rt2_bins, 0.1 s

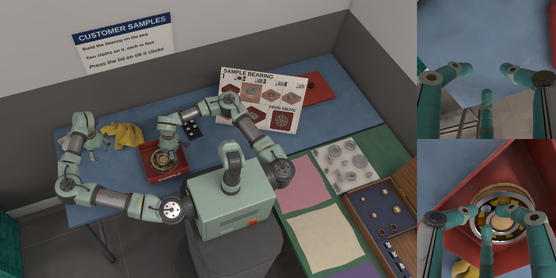R 434 122 64, 0 0 -100, -36 93 0, 29, tips 0 -23 146, 19 11 146, -19 12 146. L 485 438 165, 0 0 -100, 12 -99 0, 45, tips 0 30 147, 27 -15 146, -26 -15 147. Base. Camera -448 269 1560, 50 -19 -84, -35 -94 1

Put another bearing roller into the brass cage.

0 128 128 129 128 128 128 202 128 128 128 128 128 128 128 128 128 128 128 128 128 128 128 176 128 128 128 128 128 128 128 128 128 128 128 128
